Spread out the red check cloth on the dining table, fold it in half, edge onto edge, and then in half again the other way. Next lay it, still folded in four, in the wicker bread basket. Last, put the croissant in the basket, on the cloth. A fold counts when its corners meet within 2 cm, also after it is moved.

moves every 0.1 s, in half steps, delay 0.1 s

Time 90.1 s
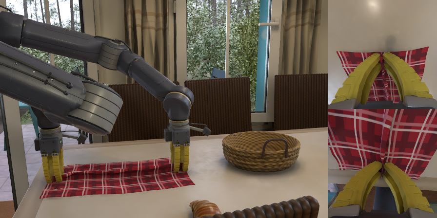C513 R412613491500600500516500401003e463540422 L513613506500600500515500401002e453518558

L500504500
R501504498500500500495 L500504500500500500495
R500506500
hold
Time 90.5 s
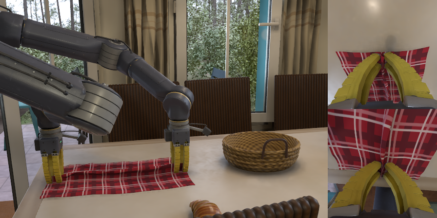C513 R412613491500600500516500401008e463540422 L513613506501600500515500401007e453518558

hold
hold
hold
hold
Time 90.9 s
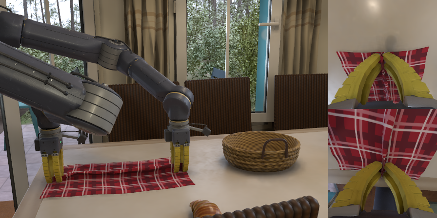C513 R412613491500600500516500401002e463540422 L513613506501600500515500401002e453518558

hold
hold
R501504498
L500502500
hold
